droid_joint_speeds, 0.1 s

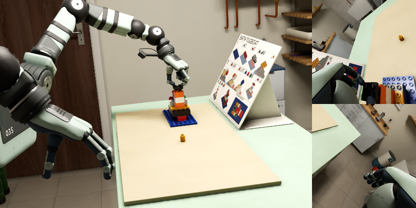R joints 158 69 53 103 76 -15 -68, 463 -371 213, 0 0 -100, 98 21 0, 81, tips 13 -10 103, 18 89 104, 3 89 105, -11 90 102. L joints 165 43 -28 87 -10 -44 -64, 473 492 138, 0 0 -100, -90 43 0, 16, tips 14 -19 91, 14 -58 92, 5 -37 53, -9 -37 47. Torso joints 603. Base. Camera 748 -957 490, -23 94 -27, 97 22 -8

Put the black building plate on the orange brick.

[0.00, 0.00, 0.00, 0.00, 0.00, 0.00, 0.00, 0.00, 0.000, 0.000, 0.000, 0.000, 0.000, 0.000, 0.000, 0.000, 0.000, 0.000, 0.000, 0.000, -0.07, 0.09, 0.03, -0.06, -0.02, -0.04, 0.01, 0.99, 0.000, 0.000, 0.000, 0.000, 0.000, 0.000, 0.000, 0.000, 0.000, 0.000, 0.000, 0.000, 0.000, 0.000, 0.000, 0.00]
